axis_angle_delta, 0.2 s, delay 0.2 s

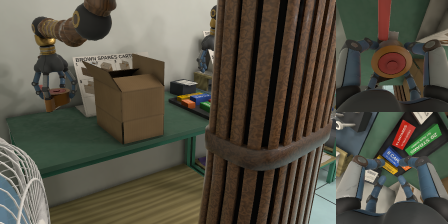R 546 -454 997, 14 0 -99, 17 98 2, 60, tips 0 -40 179, 40 0 179, 0 40 179, -40 0 179. L 731 290 939, 1 -9 -100, 74 -67 6, 99, tips 0 58 179, 61 0 178, 0 -61 178, -60 0 178. Base. Camera -513 680 1296, 73 -59 -33, -62 -78 1

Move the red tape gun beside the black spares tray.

right position: 0.0 0.0 0.0; gripper: 6.1; index: 0.0 0.0 0.0; middle: 0.0 0.0 0.0; ring: 0.0 0.0 0.0
left position: 0.0 0.2 3.2; rotation: 0.26 -0.31 -0.91 1.9; gripper: 8.5; thumb: 0.0 -2.1 -0.6; index: -3.1 0.0 -0.9; middle: 0.0 3.1 -0.9; ring: 3.0 0.0 -0.8
base: 0.0 0.0 0.0
